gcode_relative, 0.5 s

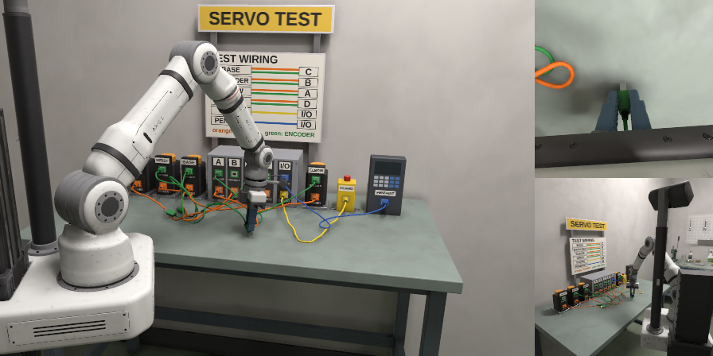R 457 353 33, -11 0 -99, 7 -100 0, 14. Base. Camera 198 -933 557, 23 94 -27, 97 -23 2

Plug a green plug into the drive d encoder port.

G91 G1 X0.3 Y-0.2 Z16.8 A0.0 B0.0 C0.0 S11.0
